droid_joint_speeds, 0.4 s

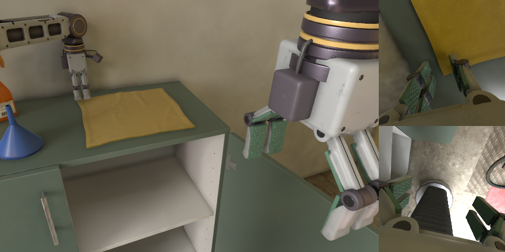R joints 114 19 -90 89 113 -98 72, 507 29 1100, 0 0 -100, 0 -100 0, 112. L joints 69 94 -73 57 93 -88 -38, 347 880 881, -1 0 -100, -2 -100 0, 40. Torso joints 247. Camera 298 -136 1306, 37 78 -50, 91 -41 4

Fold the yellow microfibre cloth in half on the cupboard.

[0.00, 0.00, 0.00, 0.00, 0.00, 0.00, 0.00, 0.00, -0.01, 0.00, -0.01, 0.01, 0.02, 0.02, 0.00, 0.64, 0.000]
